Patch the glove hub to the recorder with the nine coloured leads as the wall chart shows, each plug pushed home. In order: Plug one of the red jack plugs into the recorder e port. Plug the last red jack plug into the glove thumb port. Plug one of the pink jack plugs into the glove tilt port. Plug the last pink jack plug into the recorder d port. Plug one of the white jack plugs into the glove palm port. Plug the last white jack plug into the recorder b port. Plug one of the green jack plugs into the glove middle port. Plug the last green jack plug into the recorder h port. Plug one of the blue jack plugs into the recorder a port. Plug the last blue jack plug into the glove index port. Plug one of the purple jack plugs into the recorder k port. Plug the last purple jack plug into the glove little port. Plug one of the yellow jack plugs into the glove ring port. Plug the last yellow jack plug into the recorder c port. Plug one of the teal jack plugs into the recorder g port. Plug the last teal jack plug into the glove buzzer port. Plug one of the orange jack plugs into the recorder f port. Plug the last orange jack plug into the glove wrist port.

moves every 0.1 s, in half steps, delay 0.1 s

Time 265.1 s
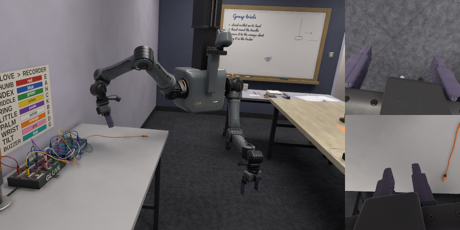C517 R417626604529595506479501598030e463526583 L618707578500600500412500452094e610655668

R578522577508504471500e470524501
R577522574508504471500
R575524573506504470500
R575526573505506472500
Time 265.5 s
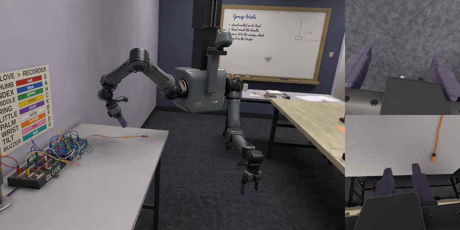C517 R436631623552585510482500598030e457531584 L618707578500600500412500452094e610655668

R573528573505506472500
R571532570505504472500
R567536564505504472500
R556540554505504472500
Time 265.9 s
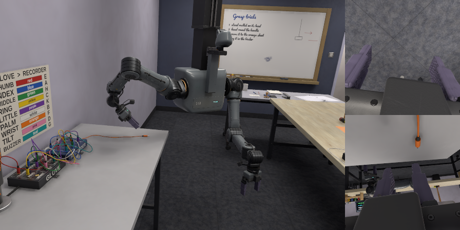C517 R451636637567573509486500599030e446542585 L618707578500600500412500452094e610655668

R541540541504502476500
R524532523501502485500
R510524508500500494500
R502512501501500498500
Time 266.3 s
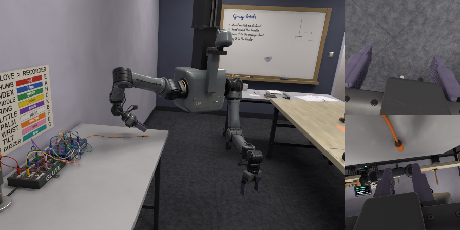C517 R462646648581558509489500599030e435554590 L618707578500600500412500452094e610655668

R500504500
hold
hold
R498508499500498500495
